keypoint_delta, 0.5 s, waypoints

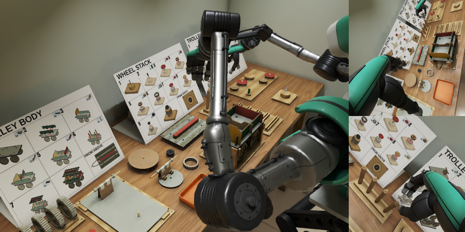R 243 659 1376, -11 99 -2, -95 -10 31, 26, tips 15 26 124, 24 67 126, 6 67 126, -9 40 65, -21 39 60. L 90 399 732, 0 100 0, 13 0 -99, 96, tips 15 12 123, 21 -106 124, 4 -106 125, -13 -107 122, -28 -104 102. Base. Camera 812, 0 55 83, 100 -1 0

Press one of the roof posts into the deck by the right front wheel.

R500505500494501503503501501t500500500i500501500m500499500r500500500l500500500 L500500500 B500500500
